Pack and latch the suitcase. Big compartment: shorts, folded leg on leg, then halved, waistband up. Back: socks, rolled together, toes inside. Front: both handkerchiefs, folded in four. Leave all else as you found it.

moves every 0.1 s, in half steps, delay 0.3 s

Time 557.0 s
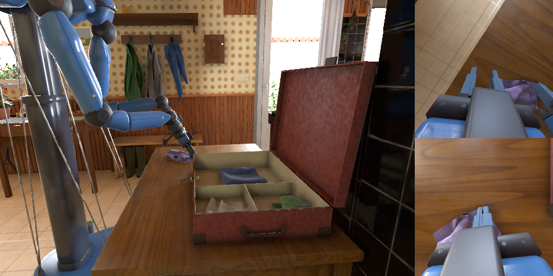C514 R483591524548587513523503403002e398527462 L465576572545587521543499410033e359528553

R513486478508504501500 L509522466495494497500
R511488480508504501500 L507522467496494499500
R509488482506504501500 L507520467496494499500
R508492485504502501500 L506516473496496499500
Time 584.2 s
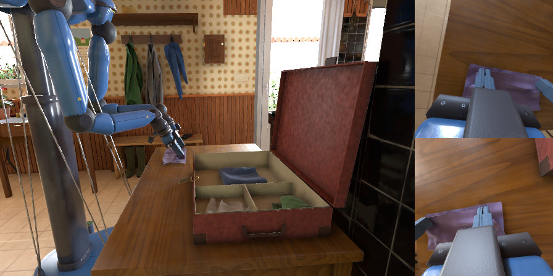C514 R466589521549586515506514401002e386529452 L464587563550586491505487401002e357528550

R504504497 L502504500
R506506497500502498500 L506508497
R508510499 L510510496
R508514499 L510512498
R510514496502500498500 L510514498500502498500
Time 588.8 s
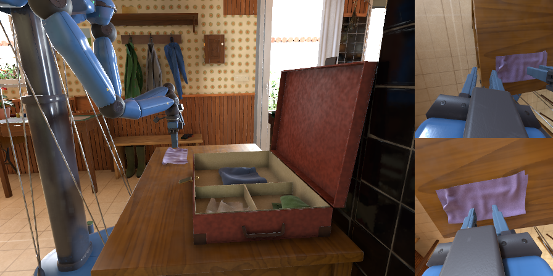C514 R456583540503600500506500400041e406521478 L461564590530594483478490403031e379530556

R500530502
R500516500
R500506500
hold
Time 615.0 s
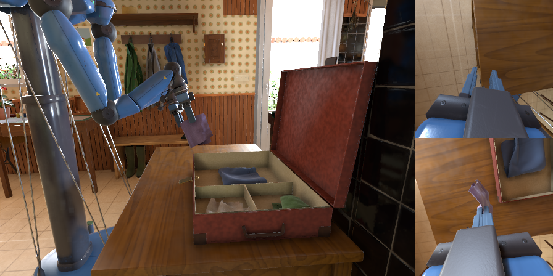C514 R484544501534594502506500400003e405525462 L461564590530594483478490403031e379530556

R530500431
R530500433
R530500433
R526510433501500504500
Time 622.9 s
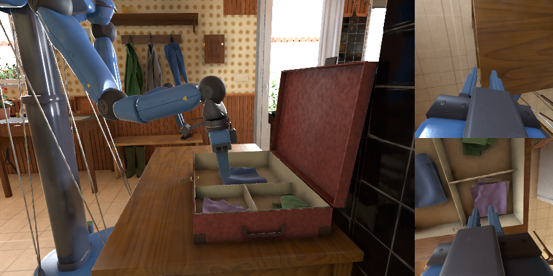C514 R510562401516599501506500400027e426516429 L461564590530594483478490403031e379530556

R534422511500500476500
R538420508500500476500
R538422508502500475500
R538422508503498477500
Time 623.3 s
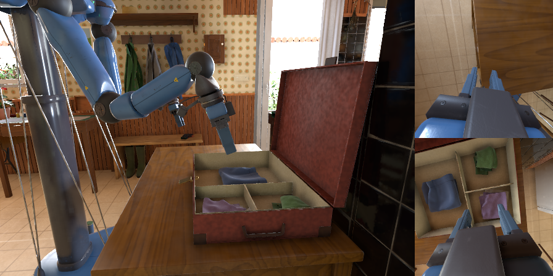C514 R515544405535594502506500400070e424517431 L461564590530594483478490403031e379530556

R538420508501498478500
R538420508500500476500
R538422508500500476500
R538422510501500478500
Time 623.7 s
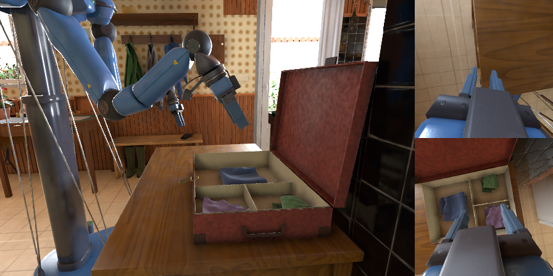C514 R523527407551586503506500400075e427515430 L461564590530594483478490403031e379530556

R538424510503500477500
R550434508501500480500
R564446506500500484500
R569454503502500486500
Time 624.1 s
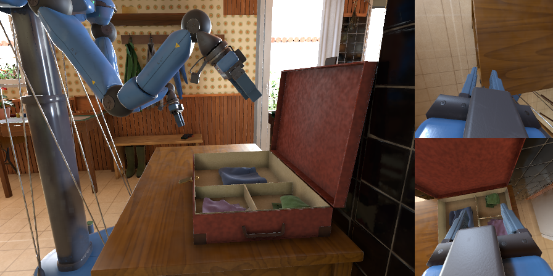C514 R531509409565576503506499400075e432512429 L461564590530594483478490403031e379530556

R571456501502500486500
R571454501500500486500
R571452503500500486500
R571452503500500486500
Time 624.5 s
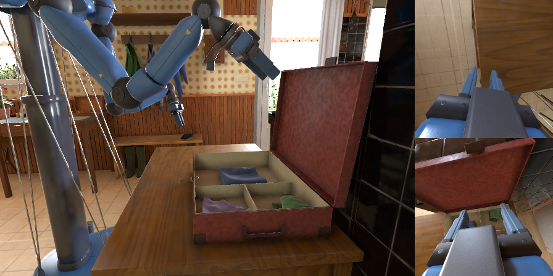C514 R544496411575566504506499400075e440506428 L461564590530594483478490403031e379530556

R567456502500500486500
R553466502500500488500
R537476502501500492500
R518488501
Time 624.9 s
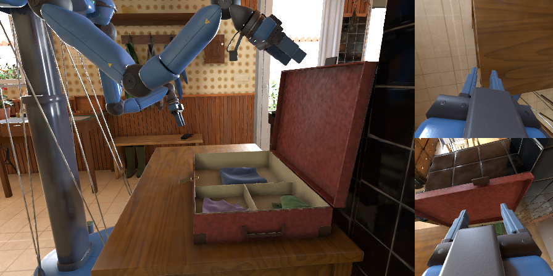C514 R560486412581558505506499400075e449497428 L461564590530594483478490403031e379530556

R504496499
hold
hold
R510508500
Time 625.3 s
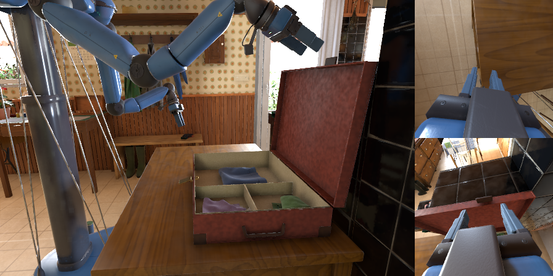C514 R569481412584553505506499400075e453491427 L461564590530594483478490403031e379530556

R524516500
R535522501
R540524500
R542526500
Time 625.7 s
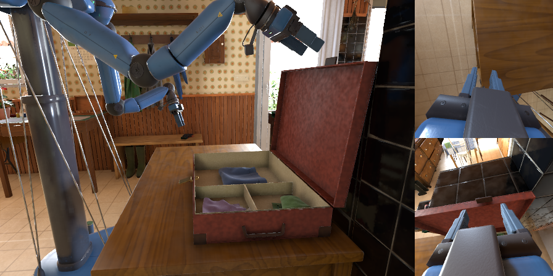C514 R570481412585553505506499400075e454491428 L461564590530594483478490403031e379530556

R541524502
R531520501
R520514501
R518514501
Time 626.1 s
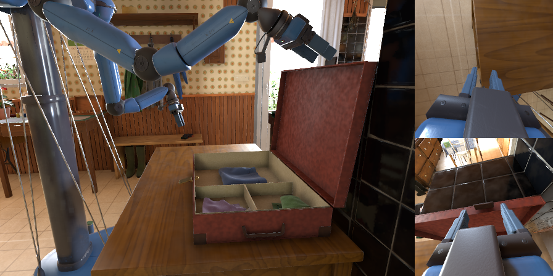C514 R579486412584553505506499400075e457486428 L461564590530594483478490403031e379530556

hold
hold
hold
R518514501500500498460
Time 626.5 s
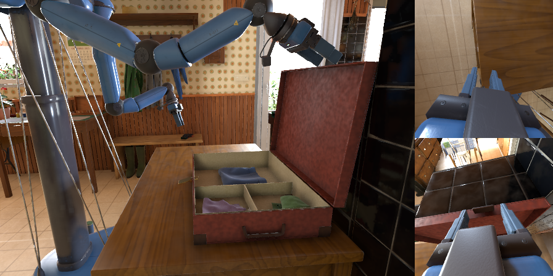C514 R581488412585553505506499400075e459482428 L460564590531594483478490403031e379530556

R518514501500500498460
R518514501500500498460
hold
R518514501500500500460
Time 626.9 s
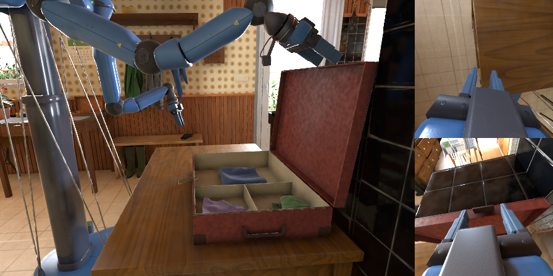C514 R581488412584554505506499400075e459482428 L460564590531594483478490403031e379530556

R508514501500500502460
R506514501500500500490
R506514501500500500490
R506514501500500500490
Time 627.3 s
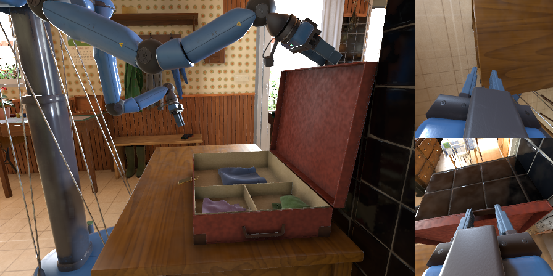C514 R583488412585553505506499400050e460482428 L460564590530594483478490403031e379530556

hold
hold
hold
hold
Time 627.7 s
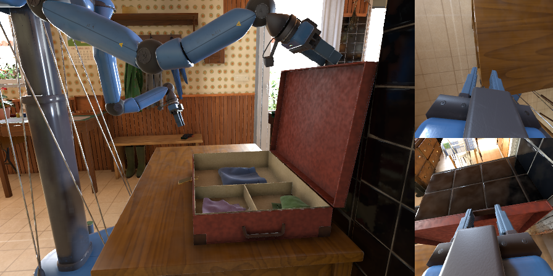C514 R583488412585553505506499400050e459482428 L460564590531594483478490403031e379530556

hold
R502510502
R496508503500500500500
R478506501
R458506500500500498500
R441508501
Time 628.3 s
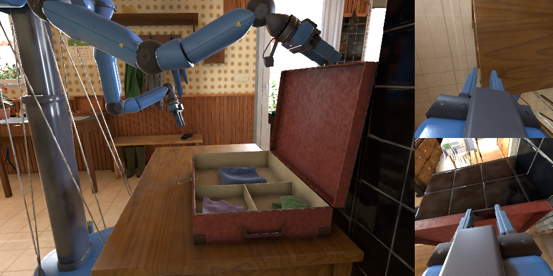C514 R583488412585552505506499400050e459482428 L460564590530594483478490403031e379530556

R433510500500500502500
R431514500500500502500
R431520500
R431524500500500502500
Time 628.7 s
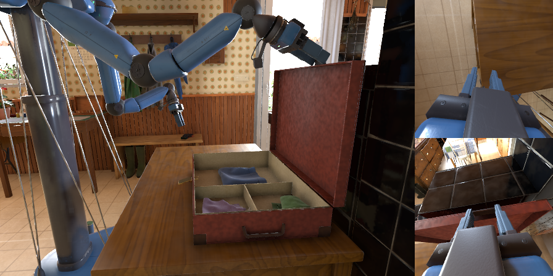C514 R574487412587550504506499400050e454491428 L461564590530594483478490403031e379530556

R429528501
R431532500501500504500
R433536500501500504500
R435538500501500504500
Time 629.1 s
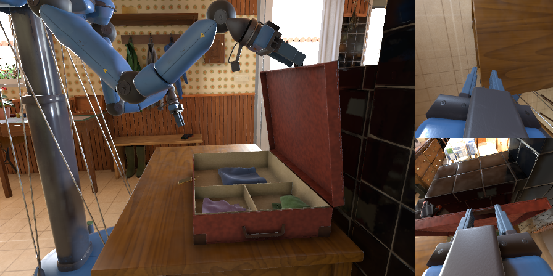C514 R558488411588547504505499400050e443503428 L460564590530594483478490403031e379530556

R438542502501500504500
R439546501
R441550501501498504500
R443554501500498502500
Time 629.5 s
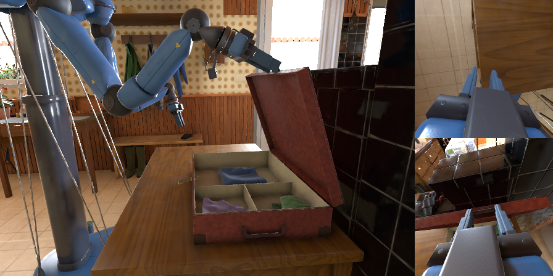C514 R543493410589546504505499400050e432512429 L460564590530594483478490403031e379530556

R445556500
R447558500499500504500
R452562501
R454562501498500502500
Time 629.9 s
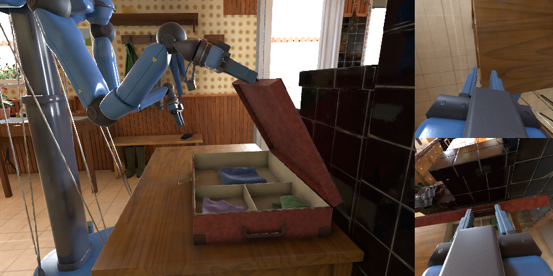C514 R528499409590544504505499400050e418521432 L460564590531594483478490403031e379530556

R451560499
R451558499498500500500
R451558499
R456560501498500500500
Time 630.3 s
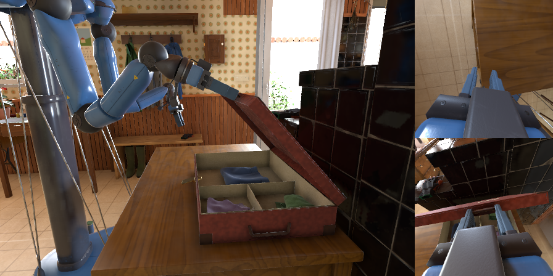C514 R516510409590543505506500400050e404526436 L461564590530594483478490403031e379530556

R460558502
R462560502498500500500
R464562502
R464564502496500501500
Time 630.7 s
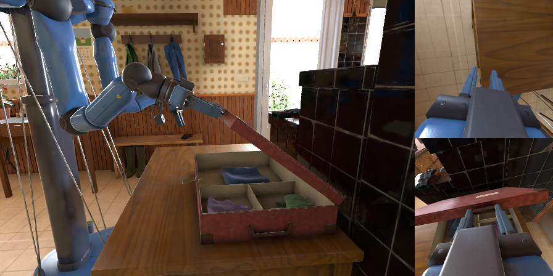C514 R505522408591542505505500400050e390529442 L460564590530594483478490403031e379530556

R466566501496500499500
R470566501
R472566502498500498500
R476564502
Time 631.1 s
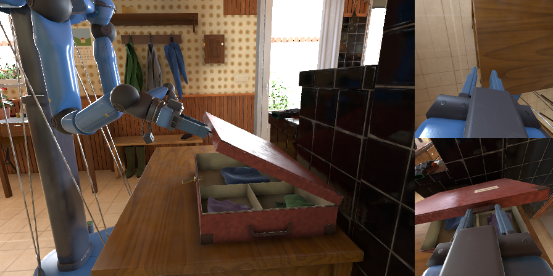C514 R497535408591541505505500400050e379530448 L461564590530594483478490403031e379530556

R480562503
R482560503500500498500
R486558502
R488550502
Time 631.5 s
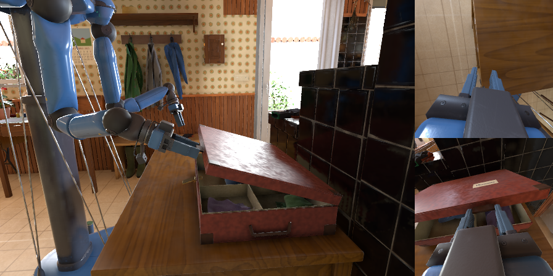C514 R491549408592540505505499400050e373529453 L461564590530594483478490403031e379530556

R492544501
R492538503
R494528503500500498500
R496516503
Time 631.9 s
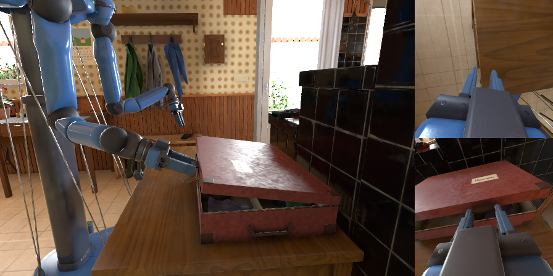C514 R488561408592539505506499400050e371529455 L461564590530594483478490403031e379530556

hold
hold
hold
R500500502
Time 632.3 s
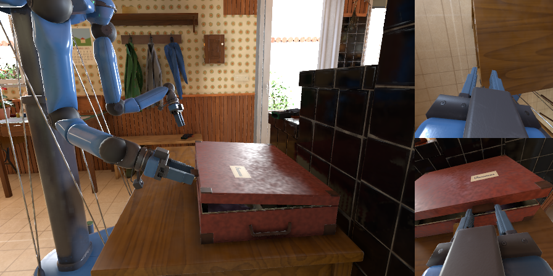C514 R487567408592538505506499400050e371529455 L461564590530594483478490403031e379530556

R498504502
R498508502
R498512502
R500510502
R500510502
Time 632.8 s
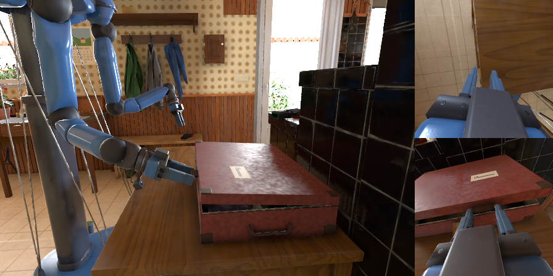C514 R487568408592538505506499400050e371529455 L461564590530594483478490403031e379530556

R500510500
R500510500
R500510500
R500510502
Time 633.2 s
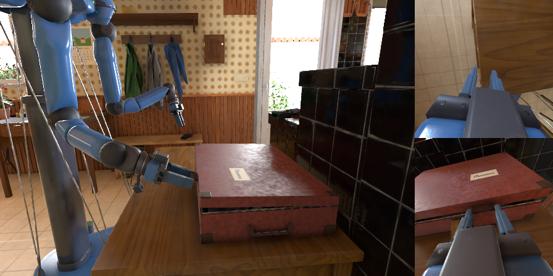C514 R487570408592538505506500400050e372529454 L461564590530594483478490403031e379530556

R500510502
R500510500
R500510500
R500510500
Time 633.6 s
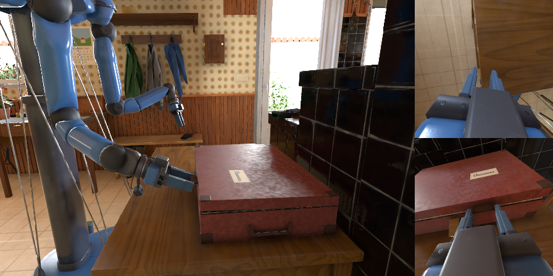C514 R486573408593538505506500400050e372529454 L461564590530594483478490403031e379530556

R500510500
R500500500500500500500
hold
hold
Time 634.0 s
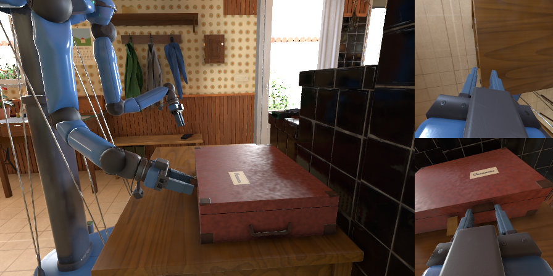C514 R486575408593537506506500400050e373529454 L461564590530594483478490403031e379530556

hold
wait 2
R500500502498502502518
hold
hold
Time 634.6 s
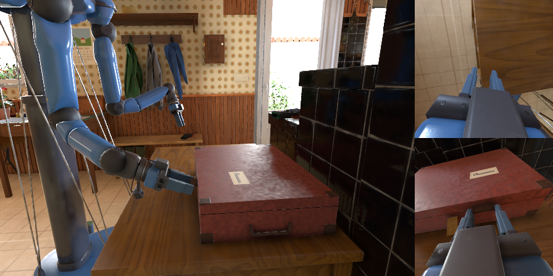C514 R486575408593537506506500400050e373529454 L461564590530594483478490403031e379530556

hold
hold
hold
hold
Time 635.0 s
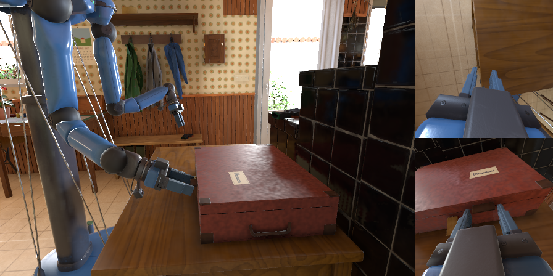C514 R486575408592538505505499400068e372529454 L461564590530594483478490403031e379530556

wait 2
R500494500499500508500
R498488500498500516500
R496482501498500525500
R492476503499500531500
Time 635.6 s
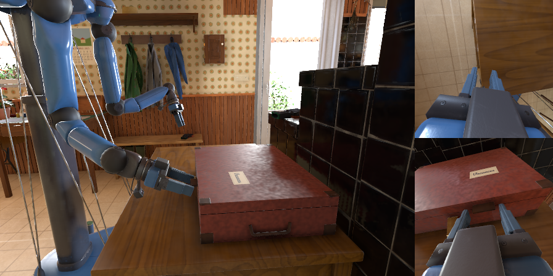C514 R486575408592538504505499400068e372529454 L461564590530594483478490403031e379530556

R491472505499500531500
R491474507499502531500
R493482507499502522500
R496492503
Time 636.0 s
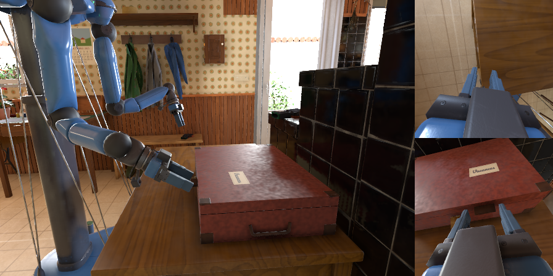C514 R485571408584554504506498400068e372529454 L461564590530594483478490403031e379530556

hold
hold
R498500510500500502460
R493502521501500506460
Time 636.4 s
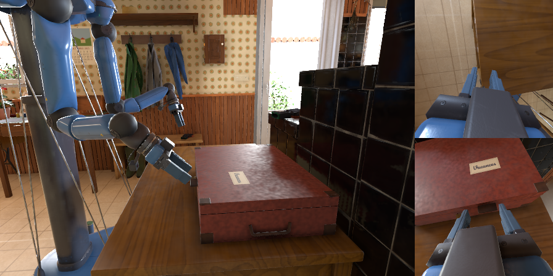C514 R484567409575566502505498400068e372529452 L461564590530594483478490403031e379530556

R490502530499500508460
R489504536499500508500
R492506538501500508460
R494510537501500506460
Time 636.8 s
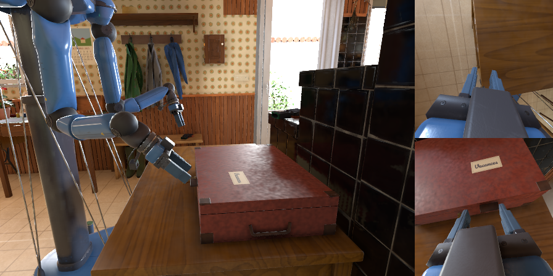C514 R483567412573568503505499400068e372529453 L461564590530594483478490403031e379530556

R496514537501498504471
R496516537501498504500
R495522533
R496526527500500502500
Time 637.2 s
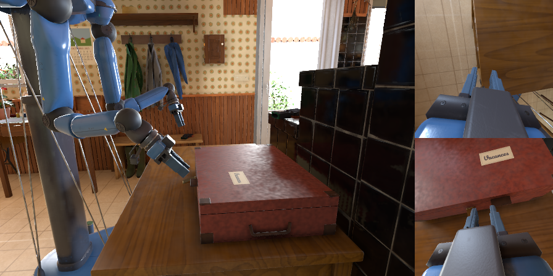C514 R481569420569572502505499400028e368528453 L461564590530594483478490403031e379530556

R497522519
R500516510
hold
R500502502
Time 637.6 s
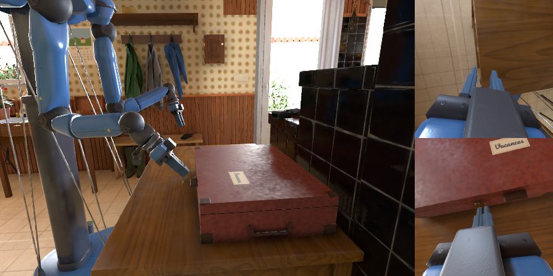C514 R480574427568574503505499400003e365528452 L461564590530594483478490403031e379530556

hold
hold
hold
R500504498
